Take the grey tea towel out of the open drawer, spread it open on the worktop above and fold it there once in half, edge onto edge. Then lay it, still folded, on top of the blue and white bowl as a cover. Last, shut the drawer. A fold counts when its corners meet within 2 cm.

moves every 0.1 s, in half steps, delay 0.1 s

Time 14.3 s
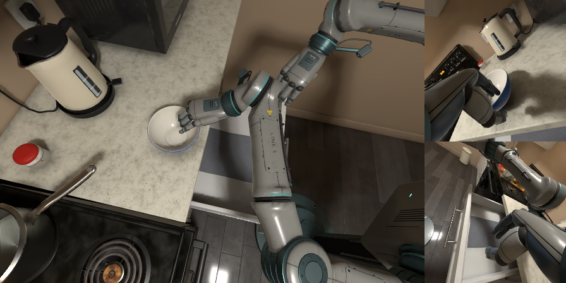C566 R564617341500600500433500426028t515526622i521569623m504569623r488569620l472571608e661575343 L493628322474597499596526506033t515482622i521438622m504430623r488427620l472411604e541597237

Lt500495500i500501500m500505500r500506500l500501500
Lt500495500m500505500r500506500l500502501
Lt500495500m500505500r500506500
Lt500495500i500501500m500505500r500506500
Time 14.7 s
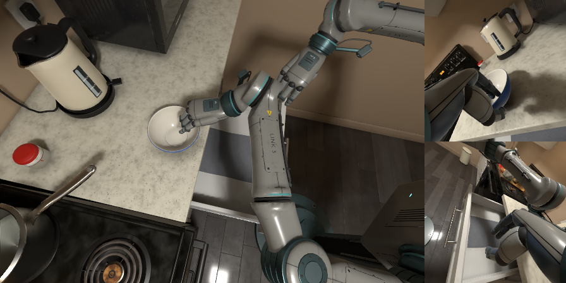C566 R564617341500600500433500426028t515526622i521569623m504569623r488569620l472571608e661575343 L493628322474597499596526506024t515477622i521440622m504436623r488435620l472412605e541597237

Lt500495500i500497501m500505500r500506500l500503501
Lt500495500m500505500r500506500l500504501
Lt500495500m500505500r500506500l500504501
Lt500495500m500505500r500506500l500503501
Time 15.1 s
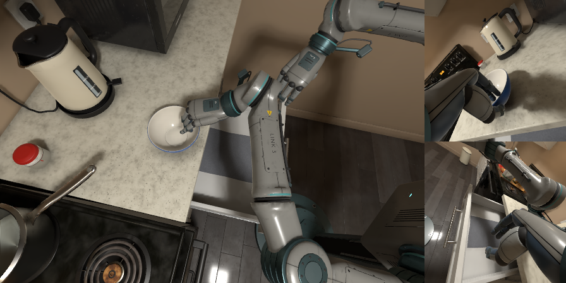C566 R564617341500600500433500426028t515526622i521569623m504569623r488569620l472571608e661575343 L493628322474597499596526506016t515471622i521437623m504443623r488443620l472416606e541597237

Lt500495500m500505500r500505500
Lt500495500l500502501
Lt500499499i500501500m500500499r500500499l500507501
Lt501491497i500506499m500501499r500499500l500518501
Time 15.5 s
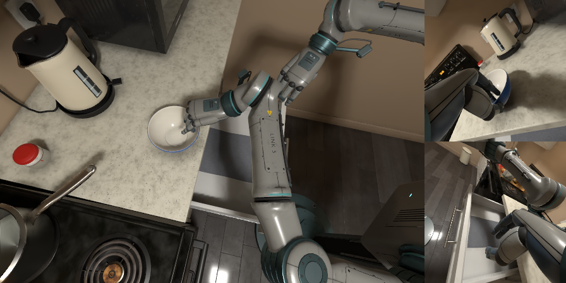C566 R564617341500600500433500426028t515526622i521569623m504569623r488569620l472571608e661575343 L493628322474597499596526506009t515466623i521437623m504448623r488448620l472419607e541597237

Lt502481491i499511497m500504497l500525500
L500500500t503472485i499516495m500508496
Lt502479489i499511496
Lt501486494i500508498m501507497r500501500l501503500
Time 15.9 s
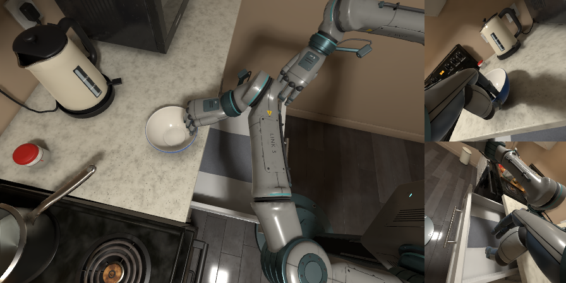C566 R564617341500600500433500426028t515526622i521569623m504569623r488569620l472571608e661575343 L493628322474597499596526506000t517459619i520443621m503449622r488447620l472444607e541597237

Lt501487494
Lt501485493i500509497m501508497r500502500l500502500
Lt501483493i500511497m501510497r500504500l500504499
hold
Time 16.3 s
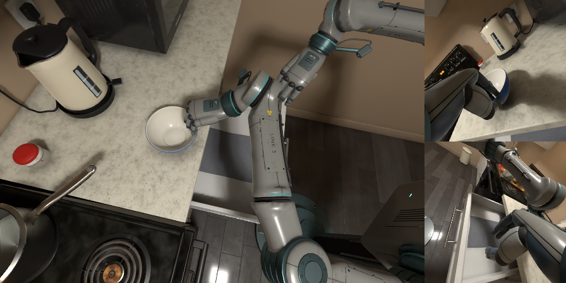C566 R564617341500600500433500426028t515526622i521569623m504569623r488569620l472571608e661575343 L493628322474597499596526506000t517459620i521444621m504449622r488448620l472446607e541597237

Lt501482492m501509496r500505498
Lt501479490m500509495
Lt500480491i499508497r501503499
Lt501478489i499510497r501504498
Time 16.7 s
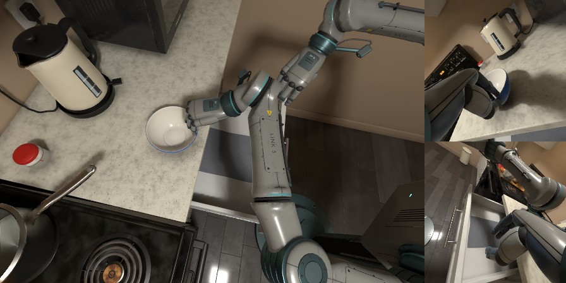C566 R564617341500600500433500426028t515526622i521569623m504569623r488569620l472571608e661575343 L493628322474597498596526506000t517460621i521445621m503450623r487450620l472449606e541597237

Lt501475487i499512496m502510495
Lt502472485i499513495m502511494
hold
R497506499 L501498502
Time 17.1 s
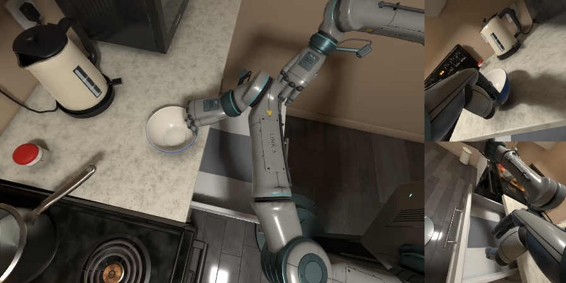C566 R564617341500600500433500426028t515526622i521569623m504569623r488569620l472571608e661575343 L493628322474597499596526505000t517459621i521444621m504450623r487451620l472449606e541597237

R494516496 L501494504t501473485i499514495m501512493
R490530491500498500500 L503490514500504500500
R486542486500496500500 L507488527500510500500
R481554484500496500500 L511488543500518500500
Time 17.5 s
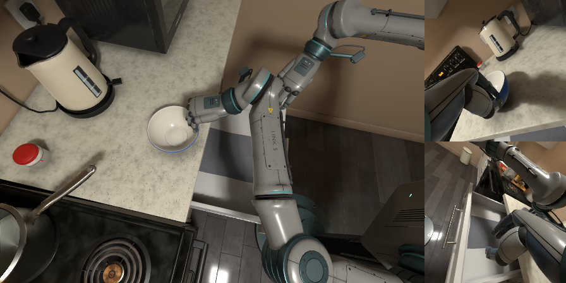C566 R562623339500600500434500425028t515526622i521569623m504569623r488569620l472571608e659577343 L493626325474597499597526502000t517459621i519444621m504451622r487452619l472449606e542596240

R477566481500496500500 L515490559501526502500t500476487i501513495m501510494r501500500
R477572479500494500500 L517494569501532502500t500474485i501515494m501511494e509508527
R476574477500492500500 L519496574502534499500i500517494e510512530
R476574477500492500500 L518498577502536499500e512510536
